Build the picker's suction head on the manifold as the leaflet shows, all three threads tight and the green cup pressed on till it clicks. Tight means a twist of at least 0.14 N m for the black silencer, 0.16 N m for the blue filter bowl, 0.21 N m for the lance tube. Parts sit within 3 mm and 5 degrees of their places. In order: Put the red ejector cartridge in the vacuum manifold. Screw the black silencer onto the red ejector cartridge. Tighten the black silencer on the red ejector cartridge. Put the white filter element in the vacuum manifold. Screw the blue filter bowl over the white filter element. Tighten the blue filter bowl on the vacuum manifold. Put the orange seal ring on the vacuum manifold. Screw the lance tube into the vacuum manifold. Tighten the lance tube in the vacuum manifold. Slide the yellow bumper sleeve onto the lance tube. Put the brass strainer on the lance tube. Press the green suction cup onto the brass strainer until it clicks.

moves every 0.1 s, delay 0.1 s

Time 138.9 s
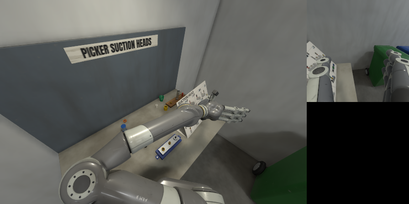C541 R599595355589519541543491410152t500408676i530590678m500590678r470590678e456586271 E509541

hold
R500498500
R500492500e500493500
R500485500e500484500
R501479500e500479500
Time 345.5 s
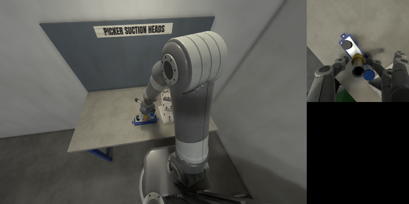C551 R484676360482598511552500585050t500461681i530610669m500534681r470603672e520528300 E493552

Rt500477494i500505495m500527494r500511491
Rt500489496i500504496m500514496
Ri500505496
R500498500t500501498i500506495m500497499
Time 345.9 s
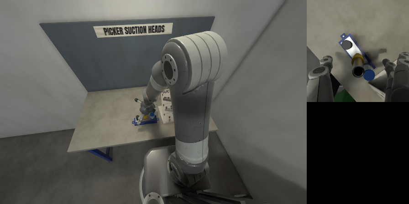C551 R484676360482598511552500585152t500410677i530619662m500588679r470623658e520528300 E493552

R500488500t500510499m500489500r500501499
R499478502t500510499m500489499
R491472510499503499500t500510499m500490499
R484472523498507497500t500508500m500489500
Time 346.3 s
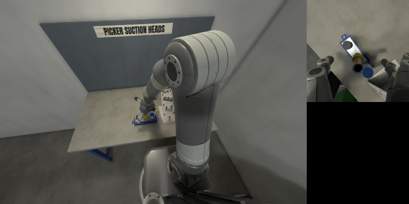C551 R484671361481598511552500585139t500418676i530624658m500580679r470624657e522526296 E493552

R484481541497511495500t500507500m500488500
R491491555496515493500t500507500m500488500
R501499561496517493500t500507500m500488500
R509504561497517494500t500507500m500488500
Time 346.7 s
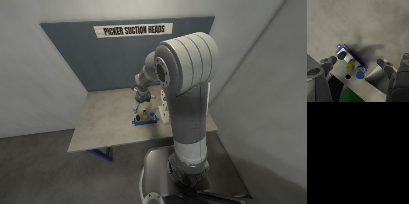C551 R479662377490599509566500576116t500426676i530624658m500566678r470625657e515529302 E493552

R518506558499518495500t500508500m500488500
R525506556501519495500t500508500m500488500
R532506552502520495500t500509500m500488495
R537506547504521496500t500509500m500488490
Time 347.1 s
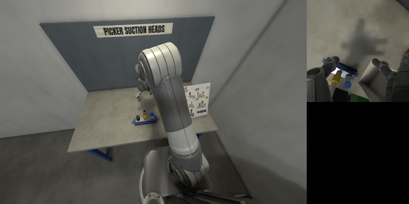C551 R486664403501600507584495554094t500434676i530624658m500552678r470625657e506541318 E493552

R543506543505522498500t500510500m500494493
R547505539506522499500t500510500m500496493
R551506536507522499500t500510499m500496493
R553506532508522499500t500511493
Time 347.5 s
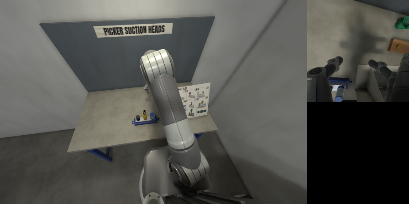C551 R504667423508599510597490523072t500445676i530624658m500540669r470625657e505550330 E493552

R554507529509522500500t500512488
R555508527509523501500t500510490m500499499
R555510524509523502500t500504501i500499501m500496499r500497503
R553512521510521503500t500497503i500501499m500501500r500500501
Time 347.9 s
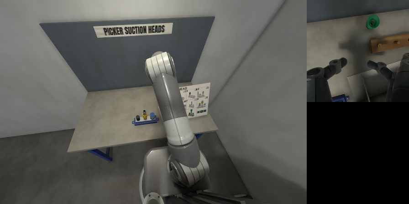C551 R528670437513598518599489487054t500459667i530624658m500536663r470625657e509556338 E493552

R550514515509519503500t500500497
R544516510508517503500t500502496i500501499m500501500
R533519506507514502500t500503497i500499501m500496499r500498502
R524520503505510501500t500501495i500501499m500501500r500501499
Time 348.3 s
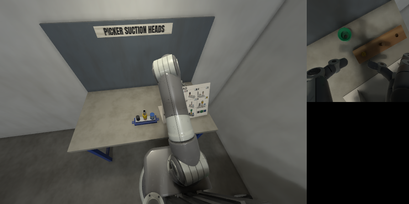C551 R550676444515596525590497457052t500460666i530624658m500536663r470624658e515562344 E493552

R513518501503506501500t500500497
R505515499
R501509499t500499499i500502498r500502498
R500503499t500500499
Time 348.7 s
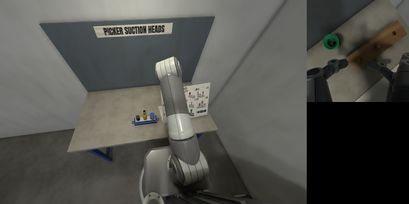C551 R557683445516595527586500448051t500462662i530623659m500536663r470623659e518566348 E493552

R500501499
R500500500i500503497
hold
hold
R501503499t500504497i500502498m500496497r500502498
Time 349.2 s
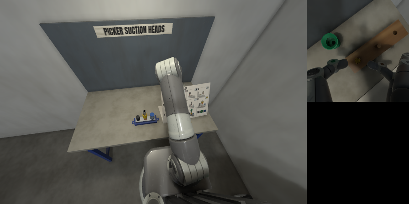C551 R557685445516595528586500448052t500461661i530623659m500537663r470623659e518566348 E493552

R501507499t500505497m500495497
R500510499m500495498
R500512499m500496499
R500514499m500495500
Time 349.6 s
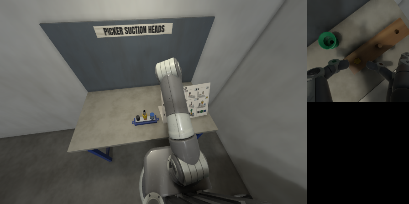C551 R557688445516595528586500448043t500466658i530622660m500532660r470622660e518567349 E493552

R500515500t500501500
R500513500t500505500m500497500
R500511500t500504500i500502498m500498499r500502498
R500507500i500503497m500499500r500503497
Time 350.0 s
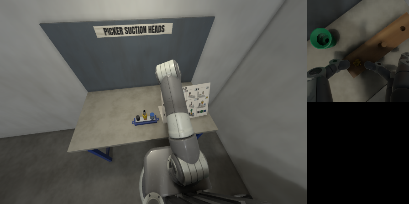C551 R557695445516595527586500448036t500468657i530622660m500528660r470622660e518570351 E493552

R500504500t500501500i500503497m500497499r500502498
R500503500t500501500m500500501r500504497
Ri500503497m500497499r500503497
R500501500i500505496m500501500r500503497
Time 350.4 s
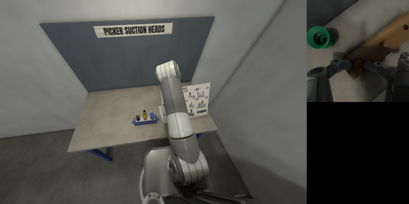C551 R557697445516595528586500448033t500470658i530620661m500526660r470622659e518572351 E493552

Ri500503497m500501500
Ri500505496
Ri500502498
Rt500504500m500496500
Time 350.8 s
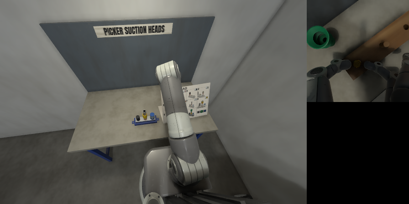C551 R557697445516595528586500448033t500470658i530624657m500527660r470624657e518572351 E493552

R500499499t500505500
Rt500505500m500495500
Rt500504500m500495500
Rm500495500
Rt500503500m500495500
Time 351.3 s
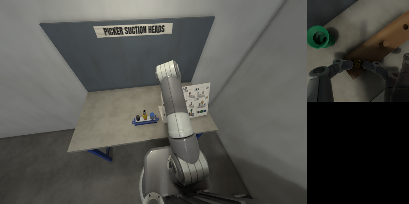C551 R557697445516595528586500448023t500475658i530625657m500521660r470624657e518572351 E493552

Rt500503500m500495500
Rt500504500m500495500
Rt500504500m500495500
Rt500501499i500499501m500498499r500499501
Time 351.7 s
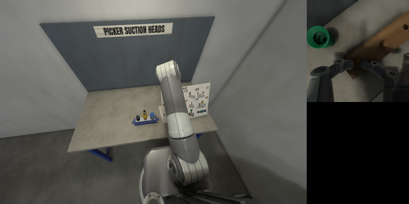C551 R557696445516595528586500448015t500478658i530625657m500516660r470624657e518572351 E493552

Rt500502498i500493506m500496497r500493506
hold
Rt500504498i500492506m500494497r500492506
R500497500i500492506m500494498r500492506
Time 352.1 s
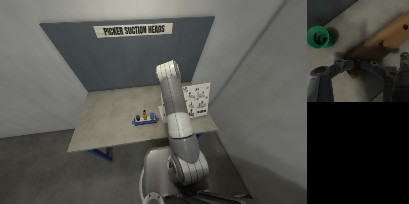C551 R557696445516595528586500448014t500478658i530619662m500516660r470619662e518571351 E493552

R500494500i500492506r500492506
R500492500i500492505r500492505
R500491500t500503499i500493505m500496498r500493505
R501491500t500502499i500496502r500496502
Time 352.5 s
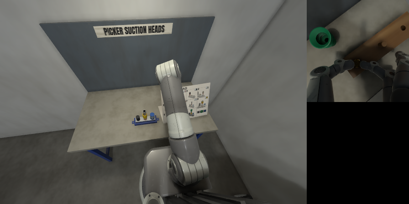C551 R557694444516595528586500448014t500478658i530609669m500516660r470609669e518570351 E493552

R501492500i500499500r500499500
R500495500i500502499r500502498
Ri500503498
hold
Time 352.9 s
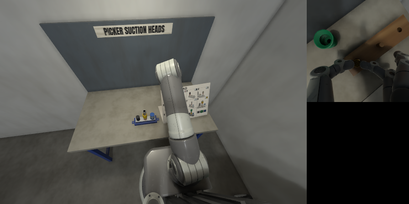C551 R557691444516595528586500448014t500478658i530608669m500516660r470607669e518569350 E493552

hold
R498488500500499499500i500502499r500502499
R494476500500497498500
R486466499499493497500
R479461496497490496500
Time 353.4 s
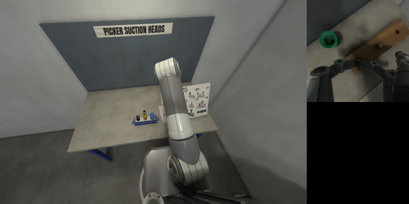C551 R556688444517594528586500450014t500478658i530610668m500516660r470610668e517566347 E493552

R472455493497487494500
R466452489496484493500
R463452485496484493500t500503499i500499500r500499501
R463455481496484492500i500498501m500495498r500498502
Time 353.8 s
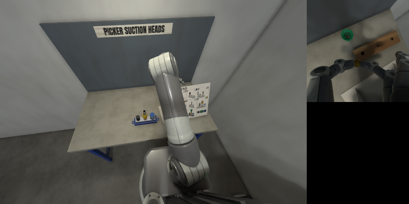C551 R544667442519594528594490469014t500478658i530611668m500515660r470610668e510555337 E493552

R462457476496484493500i500496502r500496503
R462459472496484494500t500504498i500495503m500494497r500495503
R463462468496485494500i500494504
R463466465496487494500i500494503r500497502
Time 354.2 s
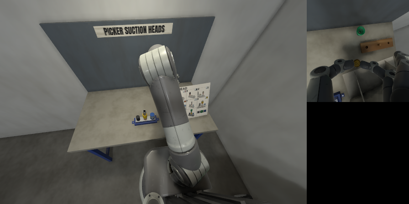C551 R530650433522593529598481490014t500478658i530608669m500515660r470608670e505543321 E493552

R463469461497487495500r500496502
R463473457497488497500
R465477454497489498500
R466481452498489499500i500499501r500498501
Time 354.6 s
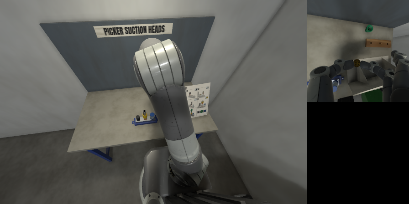C551 R512633414522593531595473514014t500478658i530601673m500515660r470602673e505532302 E493552

R467487449498489500500
R469493447498490502500
R470501447498490504500
R471509447498491506500
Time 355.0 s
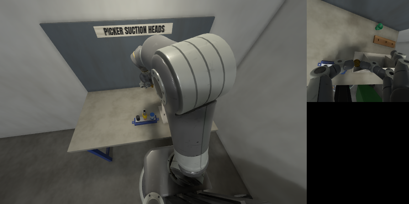C551 R497627392516593533592474530014t500478658i530600674m500515660r470601674e517524285 E493552

R474519450498491508500
R479528454498492510500
R486534463498493512500
R494536473498495512500
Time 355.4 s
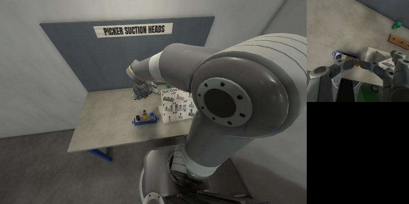C551 R485635371501595533589484542014t500478658i530600674m500515660r470600674e532521276 E493552

R500534483498497509500
R502530490498498507500
R502524495
R503517499499500502500
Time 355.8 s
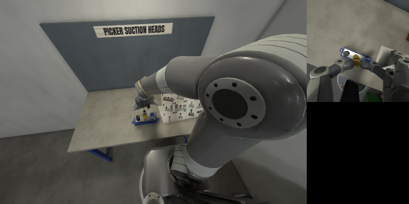C551 R483650362486594530588498548014t500478658i530600674m500515660r470600674e532521276 E493552

R502509500
R500504500t500503498i500502499m500496498r500502499
Rt500503499i500505497r500505497
R500500500i500507496r500507496
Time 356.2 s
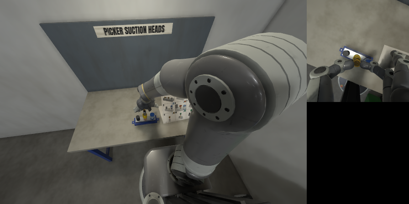C551 R484655361485594529588499548014t500478658i530600674m500515660r470600674e528521278 E493552

Ri500507496r500507496
Ri500505497r500505497
hold
R500501499
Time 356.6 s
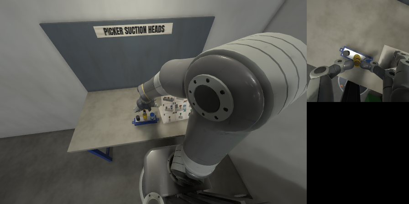C551 R484655362485594529588500548014t500478659i530608669m500515660r470608669e528522278 E493552

R501502499i500502499r500501499
R501503499
R501504500
R500505500
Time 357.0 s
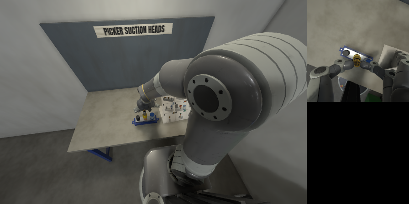C551 R484656361485594529588500548014t500478659i530610668m500515660r470609668e528522278 E493552

R500506500
R500507500
R500507501
R500506501
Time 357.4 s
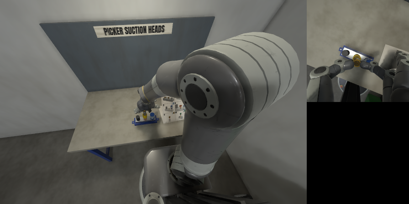C551 R484658361485594529588500548014t500478659i530610668m500515660r470610668e525522280 E493552

R500504500
R500502499
hold
R500501500
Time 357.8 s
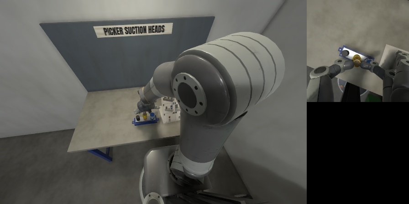C551 R484660361485594529588500548014t500478659i530610668m500515660r470610668e523522281 E493552

hold
hold
hold
Rt500501499m500498499
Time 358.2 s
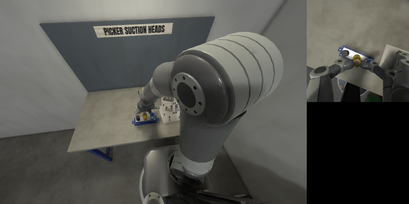C551 R484661361485594529588500548014t500478659i530610668m500515660r470610668e523522281 E493552

Rt500500499m500499500
Rt500498500m500502500
Rt500497500m500503500
Rt500495500m500505500
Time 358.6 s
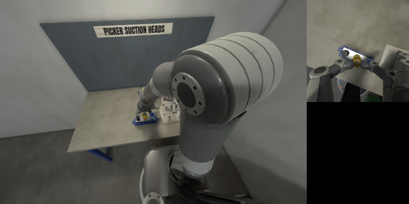C551 R484661361485594529588500548014t500478658i530610668m500516660r470610668e523522281 E493552

Rt500495500i500507495m500508500r500507495
Ri500510492m500507500r500511492
Ri500511492r500511492
Ri500508494r500508494
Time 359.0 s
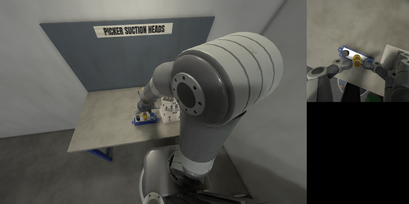C551 R484661361485594529588500548026t500473658i530616664m500523660r470615664e523522281 E493552

Ri500505496r500505496
hold
Rt500501500
Rr500501499
Rr500501499
hold
Rt500497503m500503503
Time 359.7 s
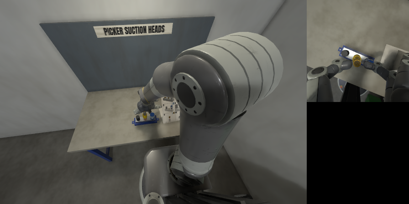C551 R484661361485594529588500548029t500473658i530624658m500525660r470624657e523522281 E493552

Rt500485513m500516513
Rt500462520m500540519
Rt500447516m500550515
Rt500453506i500501499m500543505
Rt500472499
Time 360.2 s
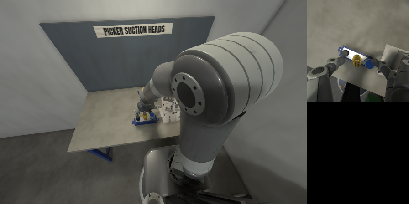C551 R484661361485594529588500548098t500441678i530624658m500562680r470624657e523522281 E493552

Rt500484497m500515498
Rt500492498
Rm500504499
R500494500500499500500t500507499m500490499
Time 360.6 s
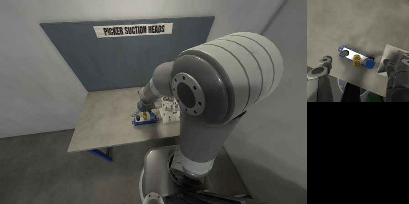C551 R484661361485594529588500548152t500411677i530623658m500589679r470624657e523522281 E493552

R499484500t500511500m500488500
R495476505501495498500t500510499m500490499
R486474514502487494500t500509499m500489499
R483479525503480491500t500507499m500489499
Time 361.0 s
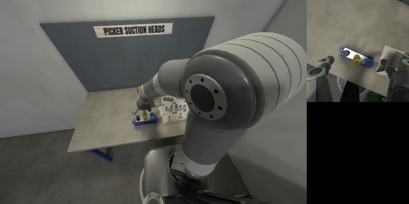C551 R483654362484594529586498551137t500418677i530623658m500579678r470625657e527522278 E493552

R487488533503476490500t500507500m500488500
R494495537503475490500t500507500m500487500
R501499540503475491500t500507500m500487501
R505501541503474491500t500508499m500487500
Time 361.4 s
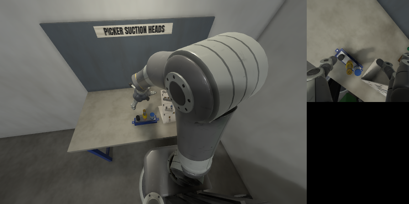C551 R478648375488595529562484577114t500427676i530623658m500564678r470625657e519523283 E493552

R509503544503473491500t500508499m500488500e481511529
R512505547503471491500t500508500m500495500e484513533
R515507550503470491500t500509500m500495500
R519508550503469491500t500510500m500496500
